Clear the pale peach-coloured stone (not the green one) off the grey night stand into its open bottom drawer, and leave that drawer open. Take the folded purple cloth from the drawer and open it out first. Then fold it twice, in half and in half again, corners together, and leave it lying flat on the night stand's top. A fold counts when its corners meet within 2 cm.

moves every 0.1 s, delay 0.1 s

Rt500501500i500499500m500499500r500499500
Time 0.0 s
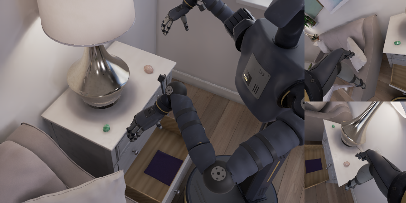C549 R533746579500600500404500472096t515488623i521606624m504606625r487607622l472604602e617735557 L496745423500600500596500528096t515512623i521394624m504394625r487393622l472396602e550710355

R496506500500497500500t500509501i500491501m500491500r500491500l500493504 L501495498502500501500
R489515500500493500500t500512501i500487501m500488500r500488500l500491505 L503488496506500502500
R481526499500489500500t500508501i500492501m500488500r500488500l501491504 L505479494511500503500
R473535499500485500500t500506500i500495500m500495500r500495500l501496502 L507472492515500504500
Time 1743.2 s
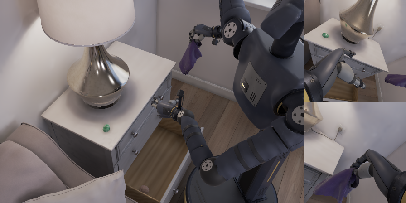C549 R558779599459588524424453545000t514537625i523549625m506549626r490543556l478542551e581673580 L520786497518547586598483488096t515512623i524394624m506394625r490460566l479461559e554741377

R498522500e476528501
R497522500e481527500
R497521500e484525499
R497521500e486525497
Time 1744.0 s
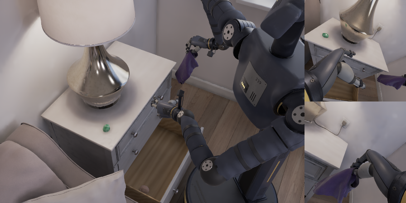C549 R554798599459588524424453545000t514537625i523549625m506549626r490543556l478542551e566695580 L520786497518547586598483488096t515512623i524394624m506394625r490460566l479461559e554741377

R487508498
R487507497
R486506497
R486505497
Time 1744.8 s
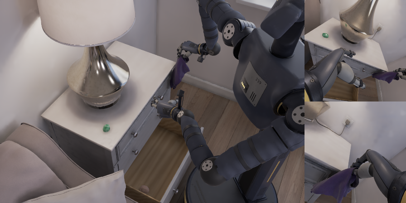C549 R542805597459588524424453545000t514537625i523549625m506549626r490543556l478542551e564699580 L520786497518547586598483488096t515512623i524394624m506394625r490460566l479461559e554741377

R486505497
R485505497
R485504497
R485503497500499500500
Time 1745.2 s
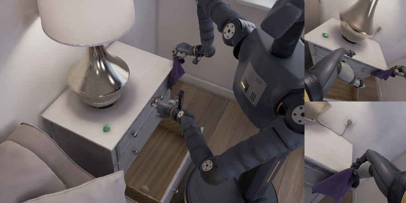C549 R535807596459588524424453545000t514537625i523549625m506549626r490543556l478542551e563700579 L520786497518547586598483488096t515512623i524394624m506394625r490460566l479461559e554741377

R484502497
R483502497500499500500
R483501497500498500500
R483501497500498500500
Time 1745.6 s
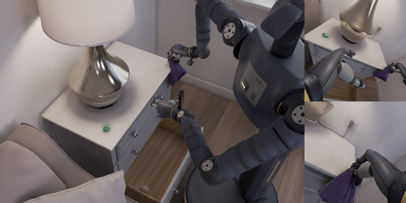C549 R528809595459588523424453544000t514537625i523549625m506549626r490543556l478542551e563701579 L520786497518547586598483488096t515512623i524394624m506394625r490460566l479461559e554741377

R483500497500498500500
R483500496500498500500
R483500497500498500500
R483501497500498500500
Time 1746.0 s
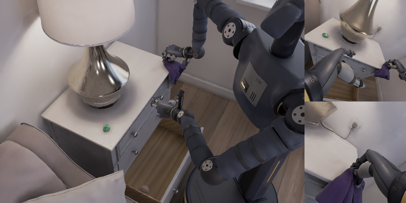C549 R521809594459588522422453542000t514537625i523549625m506549626r490543556l478542551e562700579 L520786497518547586598483488096t515512623i524394624m506394625r490460566l479461559e554741377

R483501496500498500500
R482500496
R483500497500498500500
R483501497
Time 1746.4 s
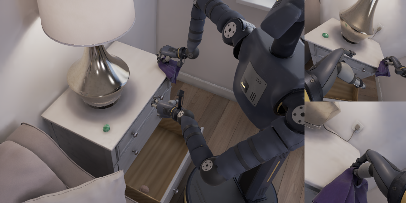C549 R513809592458588521421453540000t514537625i523549625m506549626r490543556l478542551e561701578 L520786497518547586598483488096t515512623i524394624m506394625r490460566l479461559e554741377

R483500497500498501500
R483500496500498500500
R483501496500498500500
R483501497
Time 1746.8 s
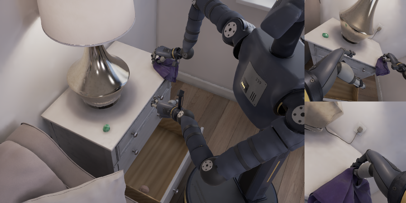C549 R505810591457588519420453537000t514537625i523549625m506549626r490543556l478542551e560702578 L520786497518547586598483488096t515512623i524394624m506394625r490460566l479461559e554741377

R483500497500498500500
R483500497
R484500497500498500500
R490500497
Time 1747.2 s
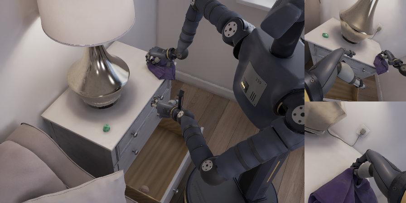C549 R497810590457588518419453535000t514537625i523549625m506549626r490543556l478542551e559704577 L520786497518547586598483488096t515512623i524394624m506394625r490460566l479461559e554741377

R497500499
hold
hold
hold
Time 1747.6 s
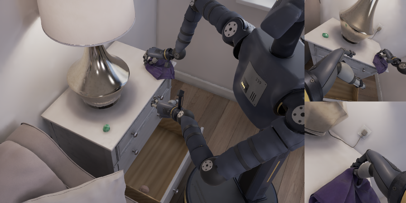C549 R495810589457588518418453534000t514537625i523549625m506549626r490543556l478542551e558704577 L520786497518547586598483488096t515512623i524394624m506394625r490460566l479461559e554741377

hold
R493500499500499500500
R485500497
R482500496500498500500
R483501497
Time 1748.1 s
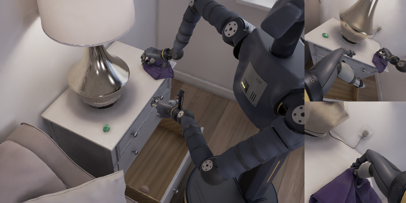C549 R491810588456588517418453533000t514537625i523549625m506549626r490543556l478542551e557705576 L520786497518547586598483488096t515512623i524394624m506394625r490460566l479461559e554741377

R483501497500498500500
R482500497500498500500
R483500497500498500500
R483501496500498500500
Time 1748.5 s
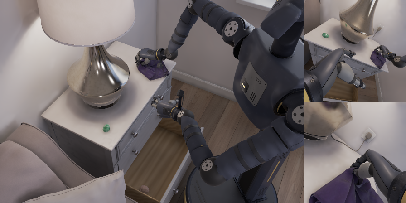C549 R483811587456588516417453530000t514537625i523549625m506549626r490543556l478542551e555707575 L520786497518547586598483488096t515512623i524394624m506394625r490460566l479461559e554741377

R483501496500498500500
R483500497500498500500
R483500497500498500500
R483500496
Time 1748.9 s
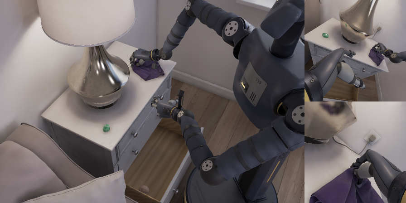C549 R475811586456588514416453528000t514537625i523549625m506549626r490543556l478542551e553709574 L520786497518547586598483488096t515512623i524394624m506394625r490460566l479461559e554741377

R485500497501499500500
R487500497501498500500
R492500498
hold
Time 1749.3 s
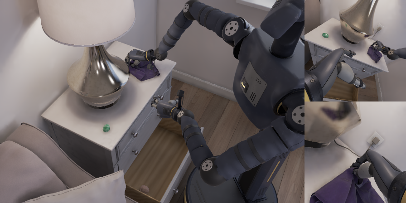C549 R469811584455588514415453525000t514537625i523549625m506549626r490543556l478542551e551712572 L520786497518547586598483488096t515512623i524394624m506394625r490460566l479461559e554741377

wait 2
R500499500t505534484i497485493m498486491r499500501l500500501
R500498500t502516493i500501499m499500496r499500503l501499503
R500497500t501494499i502513501m500516500r500498508l501498507
R500496500t501485500i503517501m500516500r500499506l500498505
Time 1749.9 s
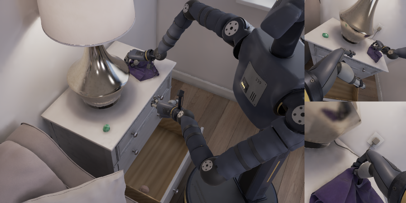C549 R469811584455588514415453525000t514538625i520552626m506550625r490542557l478541552e550712572 L520786497518547586598483488096t515512623i524394624m506394625r490460566l479461559e554741377

R500496500t500481501i501517500m500519501r500499503
R500496500t500489500i501510499m500509500r500500502l500500502
R501497500i500503499r500500502
R501498500r500500502l501500502
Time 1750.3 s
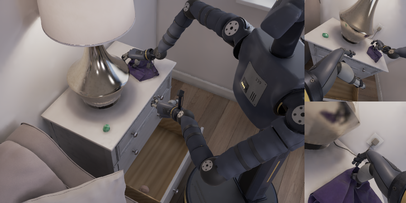C549 R468809584455588514415453525032t515523625i524570626m506570625r490541563l478539557e551711572 L520786497518547586598483488096t515512623i524394624m506394625r490460566l479461559e554741377

Rt500501500
Rr500499501
hold
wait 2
R500492500
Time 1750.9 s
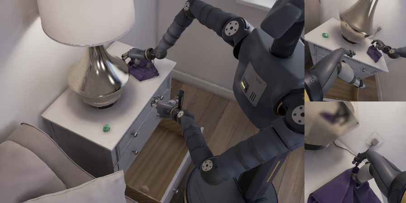C549 R469809584455588514415453525031t515524624i523570625m506570625r490540566l479539559e551710573 L520786497518547586598483488096t515512623i524394624m506394625r490460566l479461559e554741377

R500484500
R500480500
R500480499
R501480500499498500500
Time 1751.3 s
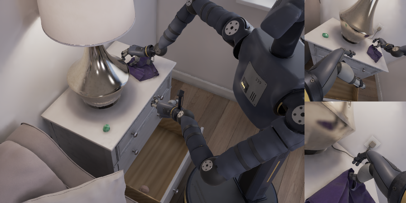C549 R469802584455588514415453525031t515524624i523570625m506570625r490540566l479539559e554706575 L520786497518547586598483488096t515512623i524394624m506394625r490460566l479461559e554741377

R502482502499496500500
R503488503500493500500
R503495503500492500500
R504498503500491500500
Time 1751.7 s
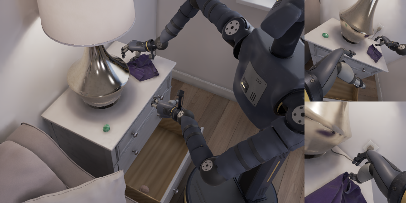C549 R470796585455588510414453519031t515524624i523570625m506570625r490540566l479539559e558701577 L520786497518547586598483488096t515512623i524394624m506394625r490460566l479461559e554741377

R504499503500491500500
R505499503500491499500
R505499503500491499500
R504499503500491500500
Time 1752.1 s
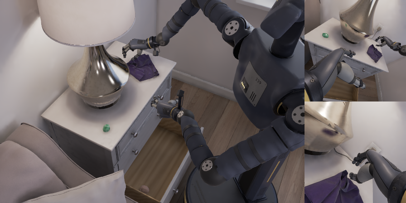C549 R471796586454589504411454507031t515524624i523570625m506570625r490540566l479539559e559700578 L520786497518547586598483488096t515512623i524394624m506394625r490460566l479461559e554741377

R504499503500491500500
R504499503500491499500
R505499503500492499500
R505499503500492500500
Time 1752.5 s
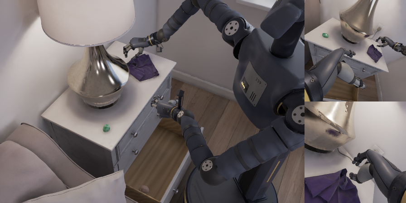C549 R473795587455589498411455495031t515524624i523570625m506570625r490540566l479539559e559700578 L520786497518547586598483488096t515512623i524394624m506394625r490460566l479461559e554741377

R505499503500491500500
R504499503499491499500
R504499503499491499500
R504499503500491499500
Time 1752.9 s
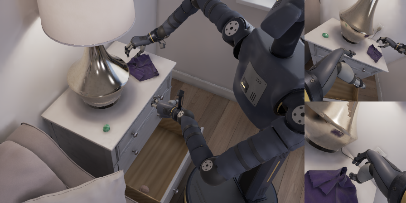C549 R475795589456590492412455483031t515524624i523570625m506570625r490540566l479539559e559700578 L520786497518547586598483488096t515512623i524394624m506394625r490460566l479461559e554741377

R504499503500491499500
R504499503500491500500
R504499503500491500500
R503499503500492500500
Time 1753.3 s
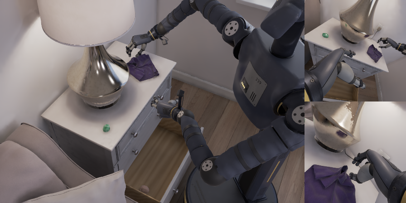C549 R477795590459590486415456471031t515524624i523570625m506570625r490540566l479539559e558702577 L520786497518547586598483488096t515512623i524394624m506394625r490460566l479461559e554741377

R504499502500492499500
R504499503500491499500
R504499503500491500500
R504499502500492500500
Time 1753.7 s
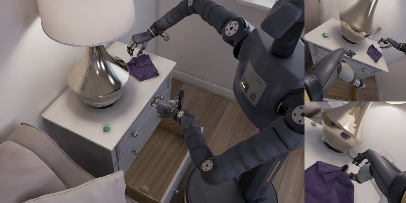C549 R479794591462590480419457460031t515524624i523570625m506570625r490540566l479539559e555706576 L520786497518547586598483488096t515512623i524394624m506394625r490460566l479461559e554741377

R503499502500494499500
R502500501500497499500
R501500500500499500500
hold
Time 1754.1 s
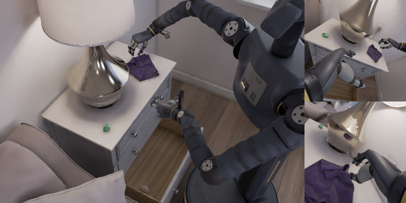C549 R480794591464591478422458454031t515524624i523570625m506570625r490540566l479539559e554709574 L520786497518547586598483488096t515512623i524394624m506394625r490460566l479461559e554741377

hold
R499499500i500501500
Rt515505500i501510501m500504502r500500501
Rt539524493i503535497m500522504r500500517l501498505
Rt550544478i503560482m500556496r497527549l497507529
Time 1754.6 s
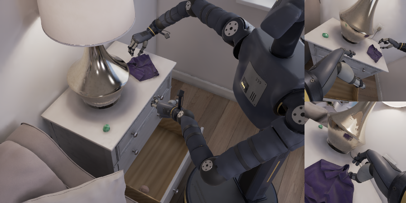C549 R480794591464591478422457454034t524527625i524577626m506573627r490540567l479539560e554709574 L520786497518547586598483488096t515512623i524394624m506394625r490460566l479461559e554741377

Rt535558462i502556474m499568482r493579546l488541544
Rt502558456i500535476m498553475r493597514l478576523
Ri500514487m498523485r496574482l484574495
Rt490515488i500504496m499510491r500523488l494537487
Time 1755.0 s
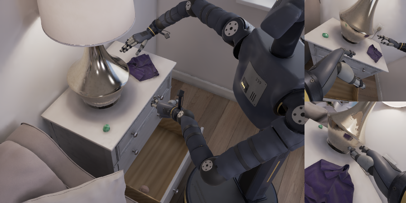C549 R480794591464590478422457454035t566593582i527640601m505646609r483625613l461596603e553709574 L520786497518547586598483488096t515512623i524394624m506394625r490460566l479461559e554741377

Rt497501501i497494507m499496503r500503497l499511492
Rt498486510i491463525m499455520r501480512l500496503
Rt488472513i490431528m500409504r504431509l507461514
Rt476459506i494424516m502408465r507408475l516427495
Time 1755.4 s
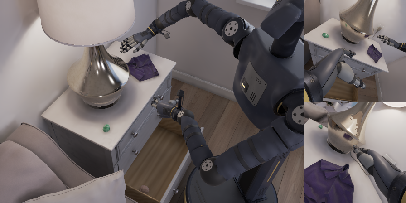C549 R480794591464590478422457454011t556594584i520619617m503620623r483624613l459614593e553709574 L520786497518547586598483488096t515512623i524394624m506394625r490460566l479461559e554741377

Rt468457494i500444501m503445453r506431450l516432467
Rt478470493i501474497r503474455l504463460
Rt488485496i500493499l504492476
Rt496496498i500498499m500499494r500500495l504500493
